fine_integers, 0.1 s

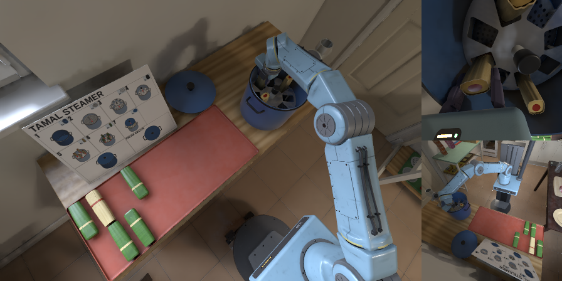R 680 -340 983, 0 -17 -98, -99 15 -3, 42. Base. Camera 457 237 1655, 23 -30 -93, -65 -76 8
68009,-34021,98287,19724,-22904,2022,4226,0,0,0

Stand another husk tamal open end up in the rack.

68008,-34021,97789,19726,-22913,2034,3302,-19,0,0
